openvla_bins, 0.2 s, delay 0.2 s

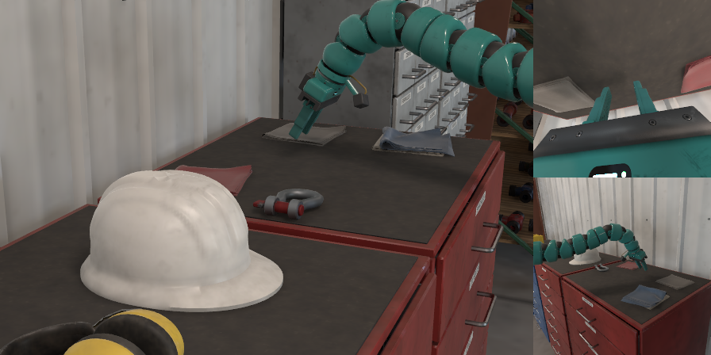R 70 -99 1692, -44 77 45, -44 25 -86, 40. Camera 458, 1 -96 -29

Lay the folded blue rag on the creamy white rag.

159 122 150 127 146 131 86
